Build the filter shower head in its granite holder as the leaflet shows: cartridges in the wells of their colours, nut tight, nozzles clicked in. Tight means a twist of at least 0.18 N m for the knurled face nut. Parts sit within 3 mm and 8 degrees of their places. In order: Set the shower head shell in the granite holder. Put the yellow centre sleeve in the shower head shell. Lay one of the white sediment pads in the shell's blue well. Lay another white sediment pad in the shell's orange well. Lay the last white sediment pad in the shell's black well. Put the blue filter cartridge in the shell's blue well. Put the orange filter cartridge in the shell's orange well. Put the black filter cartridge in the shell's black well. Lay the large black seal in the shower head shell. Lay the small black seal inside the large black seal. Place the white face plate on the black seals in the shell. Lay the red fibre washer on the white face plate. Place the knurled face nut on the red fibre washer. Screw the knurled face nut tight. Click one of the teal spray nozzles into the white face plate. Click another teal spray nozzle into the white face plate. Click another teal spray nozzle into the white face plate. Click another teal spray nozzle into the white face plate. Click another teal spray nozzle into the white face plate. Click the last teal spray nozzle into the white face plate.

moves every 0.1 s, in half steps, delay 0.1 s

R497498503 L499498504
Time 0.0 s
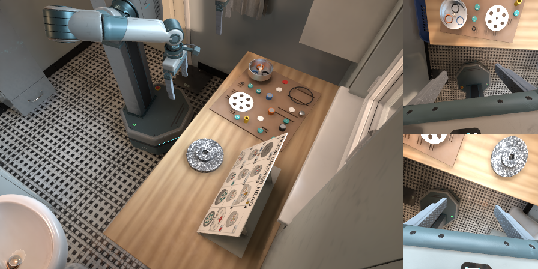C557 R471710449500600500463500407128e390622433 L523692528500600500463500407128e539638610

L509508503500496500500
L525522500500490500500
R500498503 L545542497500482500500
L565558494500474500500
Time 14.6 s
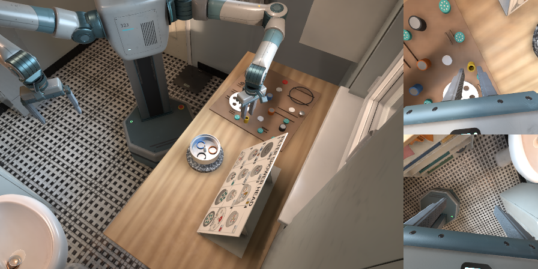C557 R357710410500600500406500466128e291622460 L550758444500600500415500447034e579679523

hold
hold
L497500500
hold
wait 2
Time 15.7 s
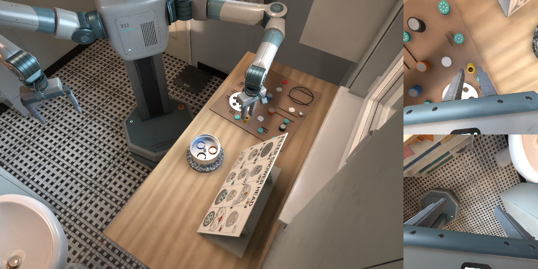C557 R357710410500600500406500466128e291622461 L550759442500600500415500447034e579678522

L500524503
L500520503
L500516503
hold
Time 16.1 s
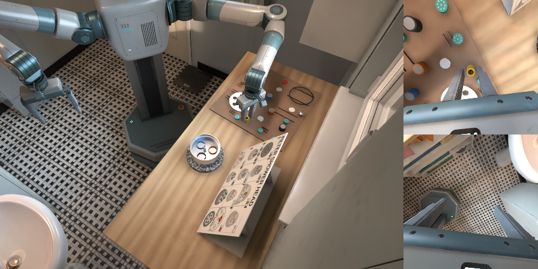C557 R357710410500600500406500466128e291622461 L550763442500600500415500447034e579680521

L499502501
L499500501
L499500501500502500477
hold
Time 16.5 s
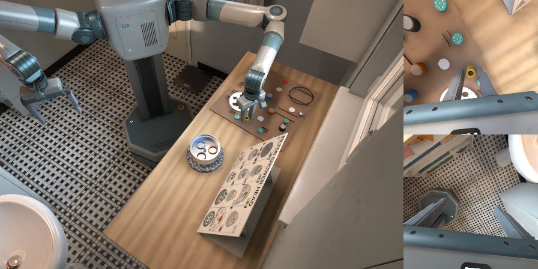C557 R357710410500600500406500466128e291622461 L550764442500600500415500447034e579680521

hold
hold
L499490501
L494476497
L487460490
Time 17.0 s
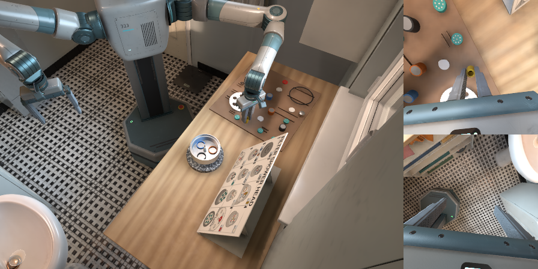C557 R357710410500600500406500466128e291622461 L550764442500600500415500448021e579680521

L479448482
L473446479
L473450479
L481462485
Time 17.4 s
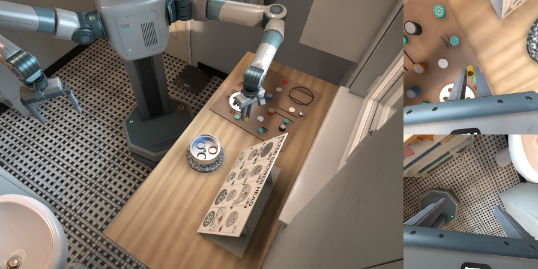C557 R357710410500600500406500466128e291622461 L547756439500600500415500448021e578677518

L490478493
hold
hold
hold
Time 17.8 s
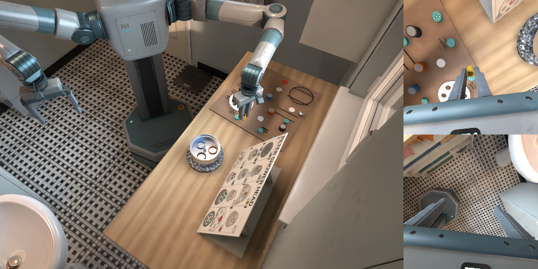C557 R357710410500600500406500466128e291622461 L545751437500600500415500448021e577676516

hold
L484492487
L466486472
L444478451
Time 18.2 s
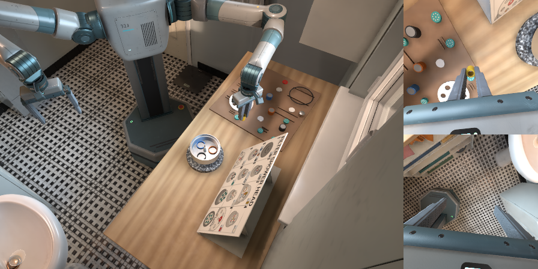C557 R357710410500600500406500466128e291622461 L543751436500600500415500448021e577675515

L430474437e462480421
L417470427
L413468423
L409468422
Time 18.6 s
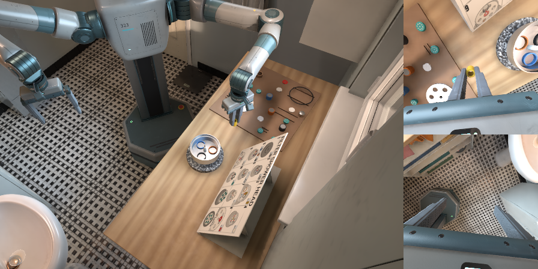C557 R357710410500600500406500466128e291622461 L531746424500600501415500448021e571672502

L410466423
L410466423
L411468422
L413472423e421484420
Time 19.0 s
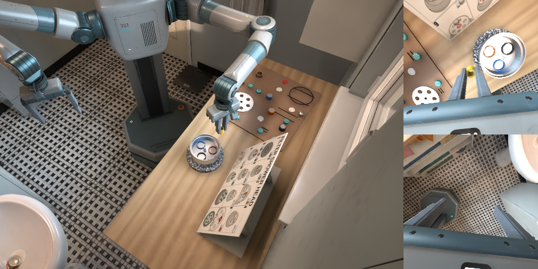C557 R357710410500600500406500466128e291622461 L515741410500600501415500448021e559670485

L419476429
L433486443
L451498458
L474506478
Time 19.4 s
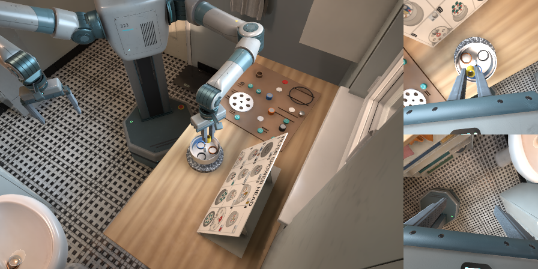C557 R356711410500600500406500466128e291622461 L501737398500600501415501448021e545667472

L491508492
L500504500
hold
hold
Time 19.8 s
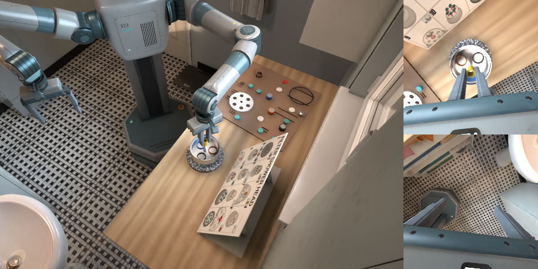C557 R357710410500600500406500466128e291622461 L499739395500600500415500448021e542668469

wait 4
L501498504
hold
hold
hold
L503500503
L504504504499498501500
L503514506
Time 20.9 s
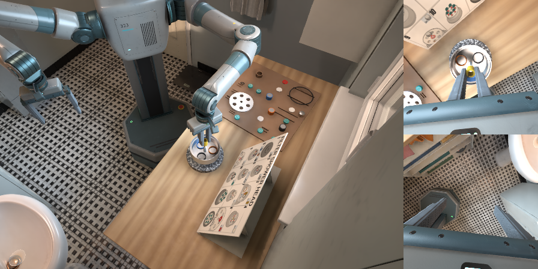C557 R356710410500600500406500466128e291622461 L499739395500600500415500448021e542668469

L501526504
L500540503
L500550503
L501552501
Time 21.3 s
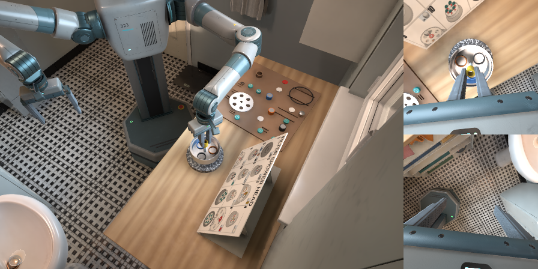C557 R356710410500600500406500466128e291622461 L499743396499600500415499447021e543671469

L500550503
L500540503
L500528503
L501516501
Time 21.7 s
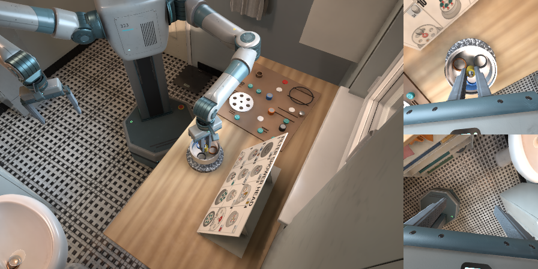C557 R356710410500600500406500466128e291622461 L499752396499600500415500447021e543676469

hold
hold
L501500504500500500514
L501500504500500500509
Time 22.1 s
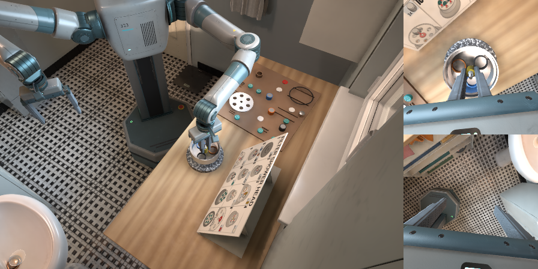C557 R356710410500600500406500466128e291622461 L499754396499600500415499447021e543677469

L500494503
L501472501
L503446503
L506414506
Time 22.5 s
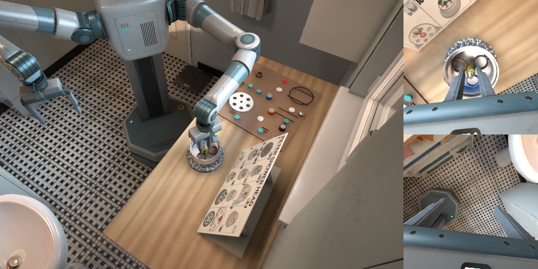C557 R356710410500600500406500466128e291622461 L499753396500600500415500447030e543676469

L514398514
L543418533e532452534
L576454557
L598494574
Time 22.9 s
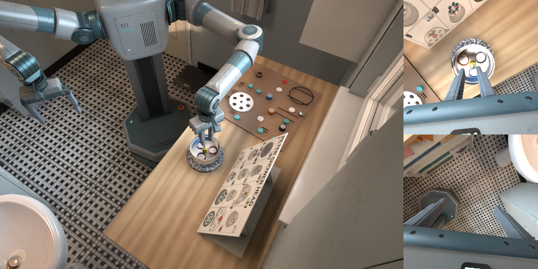C557 R356711410500600500406500466128e291622461 L502738398500600499415499447030e545668472

L607516579
L607530579
L606536578501500499512
L604536579
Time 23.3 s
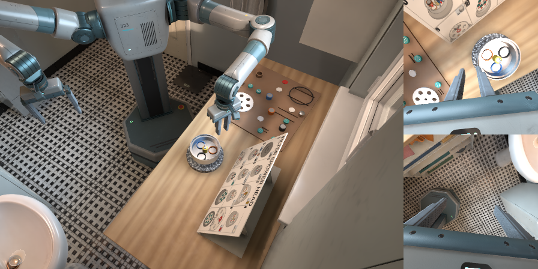C557 R357710410500600500406500466128e291622461 L520739411499600499415499447030e560669487

L604538579e558520587
L604538579e553516591
L606538578
L606538578
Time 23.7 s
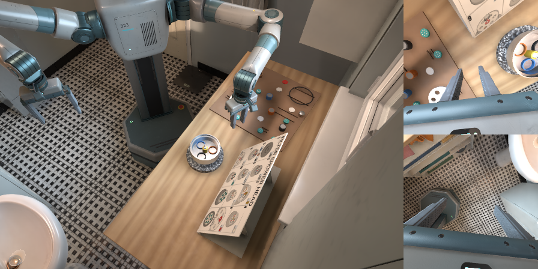C557 R357710410500600500406500466128e291622461 L538746424500600499415500447042e571672503

L603538578
L600538575
L593540571500500500500
L576538557
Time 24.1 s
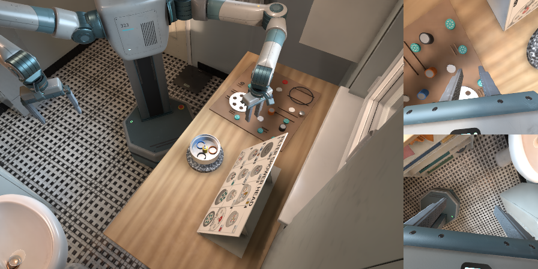C557 R357710410500600500406500466128e291622461 L557753438500600500415500447042e579677520

L554534542
L530524524
hold
hold
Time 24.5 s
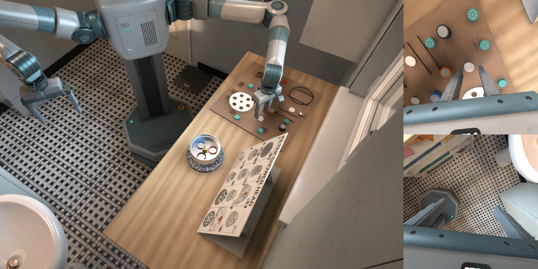C557 R357710410500600500406500466128e291622461 L568760446500600500415499447042e581680530

L500498503
hold
hold
L501504499
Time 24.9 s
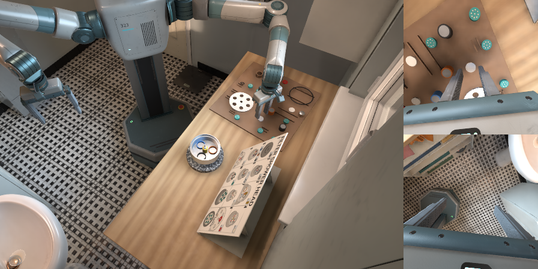C557 R357710410500600500406500466128e291622460 L569760446500600500415500447042e581680530

L504510496
L503520497
L501528499
L499528501
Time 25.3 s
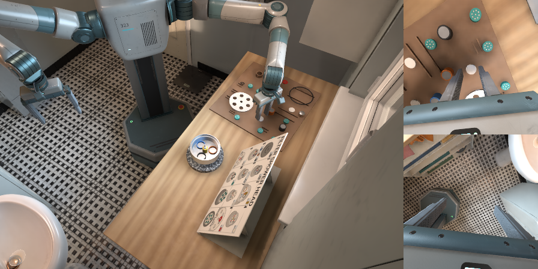C557 R357710410500600500406500466128e291622461 L569763446500600500415500447042e581681529

L499524501e498502490
L499514501e497502489
Le499500493
L500500500500500500500
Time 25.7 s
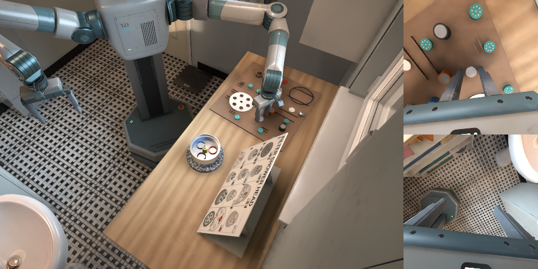C557 R357710410500600500406500466128e291622461 L569767446500600500415500447042e581682529

hold
L499498501
L499498501500500500478
hold
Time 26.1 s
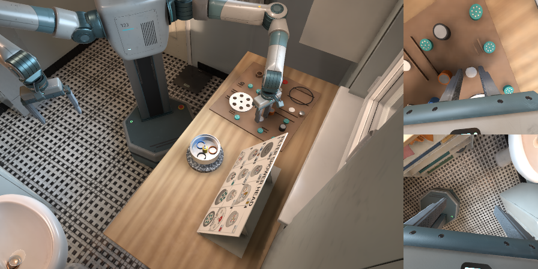C557 R357710410500600500406500466128e291622460 L569767446500600500415500447042e581682528

hold
hold
L499496501
L494484500
L490468496
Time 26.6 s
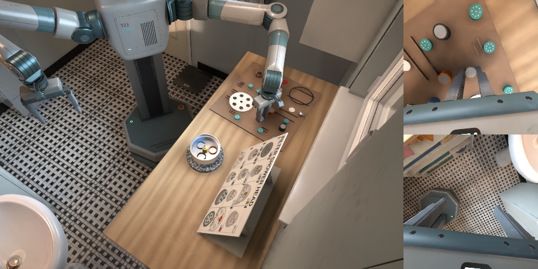C557 R357710410500600500406500466128e291622460 L569767445500600500415500447029e581682528

L481454490
L474446483
L470448482
L473454485
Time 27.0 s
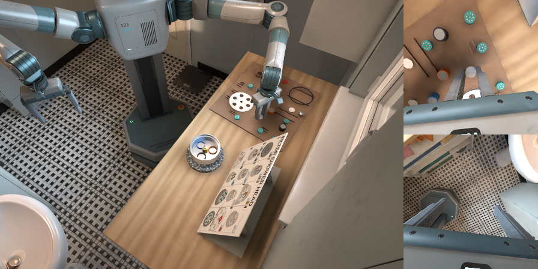C557 R357710410500600500406500466128e291622460 L566759443500600500415500447029e581680527

L481470490
hold
hold
hold
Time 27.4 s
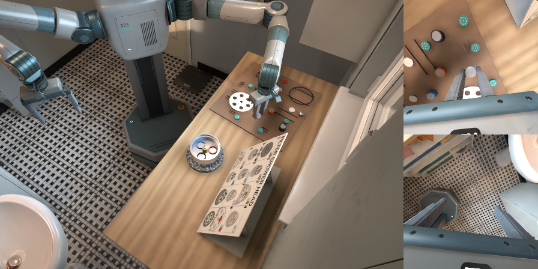C557 R357710410500600500406500466128e291622460 L563755441500600500415500447029e580678524

hold
hold
L499498501
L499498499
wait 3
L477494492
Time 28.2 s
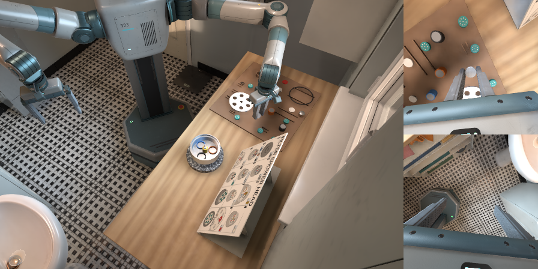C557 R357710410500600500406500466128e291622460 L563755441500600500415500447029e580678524

L454488478
L426482461e479484441
L407478449e472482425
L395474442
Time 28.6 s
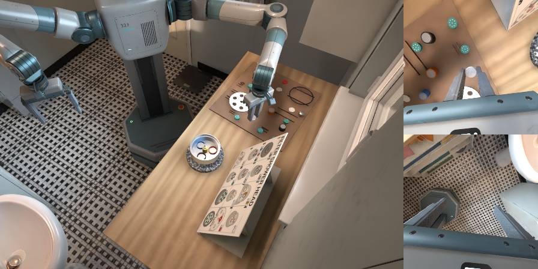C557 R357710410500600500406500466128e291622461 L554753436500600500415500447029e578677519

L388474441500498500500
L386474439
L386472439
L386472439
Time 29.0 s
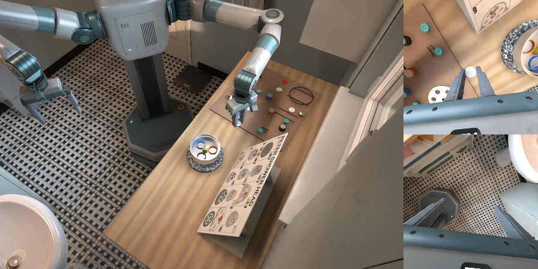C557 R357710410500600500406500466128e291622461 L535748425500600500416500446029e571674504

L386474439499498501500e437482407
L386474439
L388476438
L389482439
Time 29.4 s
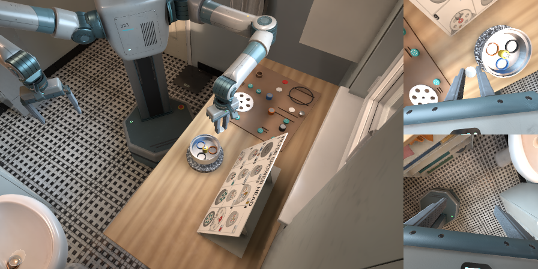C557 R357710410500600500406500466128e291622461 L514744413500600500416500445029e561671487

L396490443
L417506456
L442520471497498500500
L470520485
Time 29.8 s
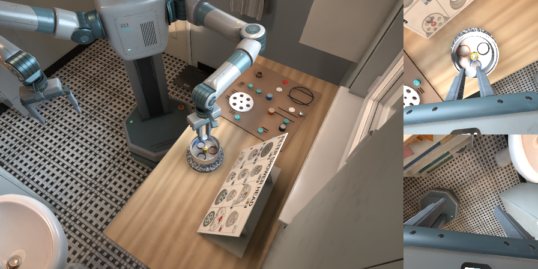C557 R356711410500600500406500466128e291622461 L497743404500600501416500445029e548670473

L490514496
L499506501
hold
hold
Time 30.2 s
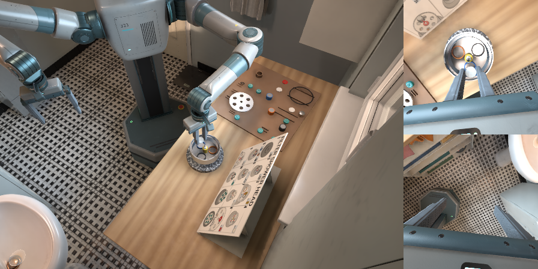C557 R357710410500600500406500466128e291622461 L494746402500600499417499445029e545672471

hold
L503510503501504499500
L504524504503506500500
L504536504
L503540503
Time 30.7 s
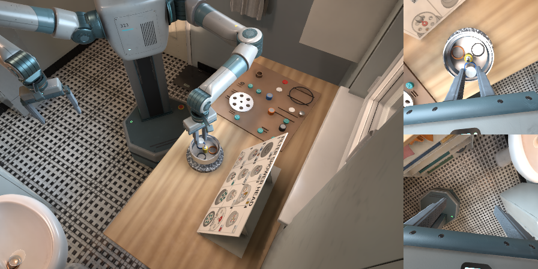C557 R356710410500600500406500466128e291622461 L494748402500600500416500446029e545673470

L501534501
L500526503
L500514503
hold
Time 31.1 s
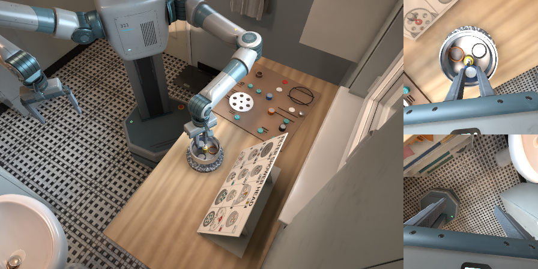C557 R356710410500600500406500466128e291622461 L494755402500600501415500447029e545677470

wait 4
L501498504
hold
hold
L503498503
hold
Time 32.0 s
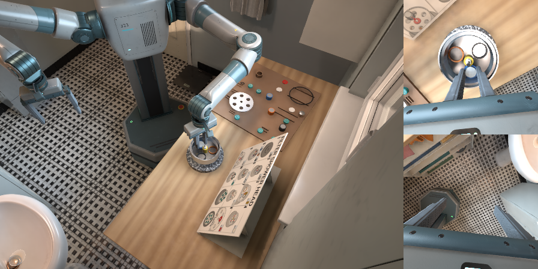C557 R356710410500600500406500466128e291622461 L495755402500600501415500447029e545677470

hold
hold
L500498503500500500515
L500498503500500500507
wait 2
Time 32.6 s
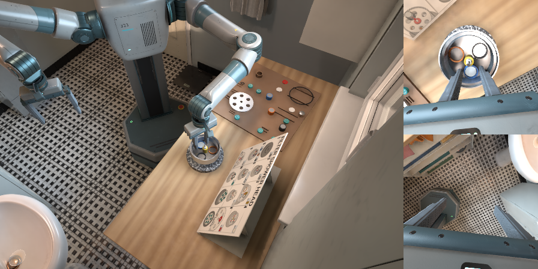C557 R356710410500600500406500466128e291622461 L495755402500600501415500447043e545677470

L501484501
L501460501
L504428504e500458503
L509402511e504442510
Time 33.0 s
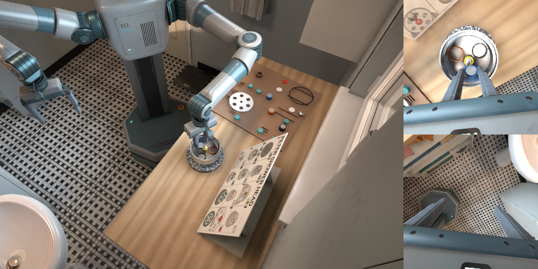C557 R356710410500600500406500466128e291622461 L495753402500600501415500447036e545676470

L530402529500498500500
L560430556500496500500
L586466578500492500500
L600494589500490500500
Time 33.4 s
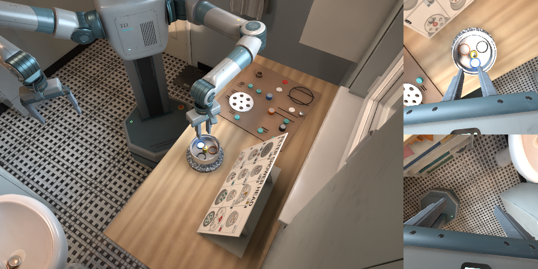C557 R356711410500600500406500466128e291622461 L499737407500600500416500446036e549667476

L602510594500490500500
L600518592501488501500
L600522592503486500506e568514600
L600524592501484499500e564512607
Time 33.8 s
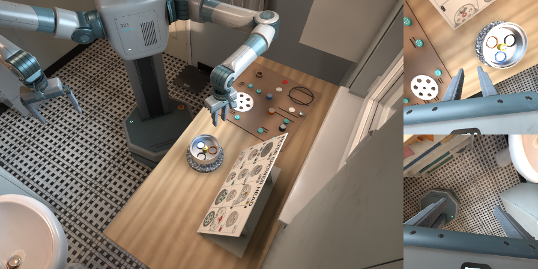C557 R357710410500600500406500466128e291622461 L517738422500600500419500441036e565668493

L602522594501484499500
L600522592500482500500
L600522592501482501500
L600522592500480500500
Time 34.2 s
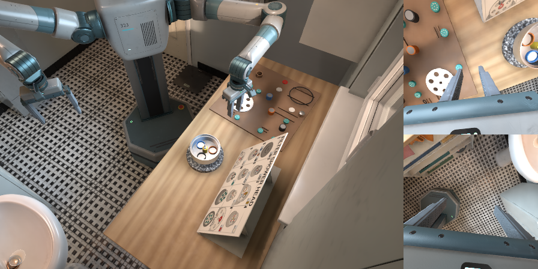C557 R357710410500600500406500466128e291622461 L535742438500600500426500433042e576671513

L600522592501480499500
L600522592501480499500e524512610
L600522592501480499500
L602520591500482500500
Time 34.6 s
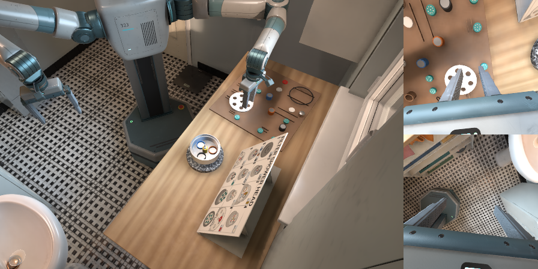C557 R357710410500600500406500466128e291622461 L553747455500600500435500424042e582675535

L600522592500482500500
L600522592500484500500
L600522592501484499500
L600522592501486499500
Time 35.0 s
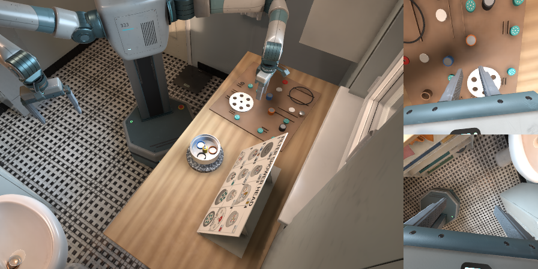C557 R357710410500600500406500466128e291622460 L571751471499600500443499418042e584678555

L597524589501488499500
L594524587500490500500
L583526575500490500500
L564528560
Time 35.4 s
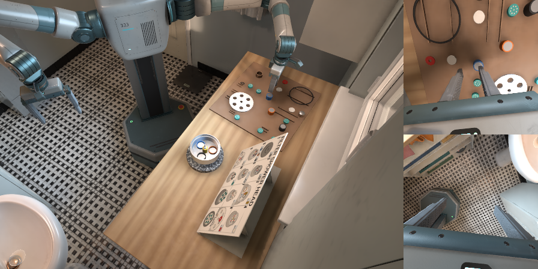C557 R357710410500600500406500466128e291622460 L589755487499600500450500413042e582681571

L542524541500496497500
L520514520500498497500
L506504508
hold
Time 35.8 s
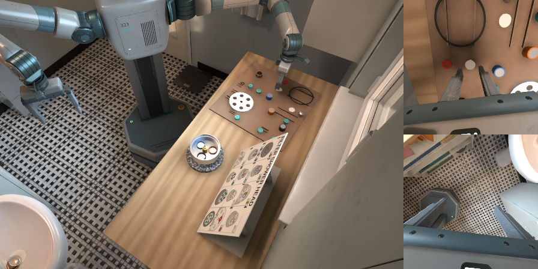C557 R357710410500600500406500466128e291622460 L598760495499600500453499412042e581682578

hold
hold
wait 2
L497496497
hold
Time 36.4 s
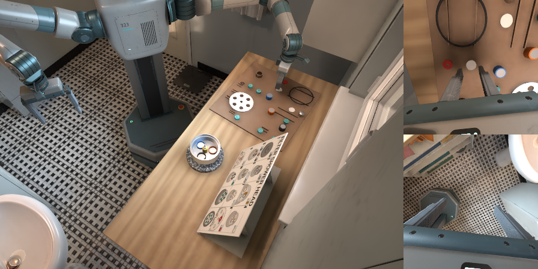C557 R357710410500600500406500466128e291622460 L598760495500600500453500412042e581682578

hold
L497498500
hold
hold
L504504499
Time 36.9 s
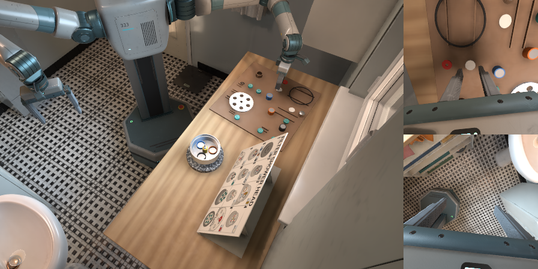C557 R357710410500600500406500466128e291622460 L598760495500600500453500412042e581682578

L508510497
L507516496
L503520500
L500522500
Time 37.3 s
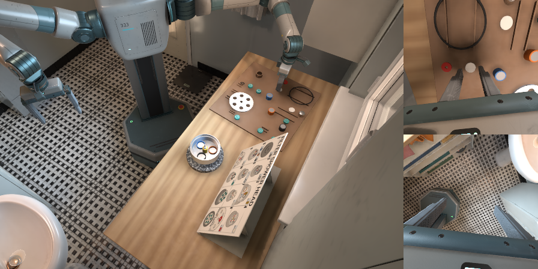C557 R357710410500600500406500466128e291622460 L599762494500600500453500412042e581682576

L499522501
L499518501
L499514501
L499508501
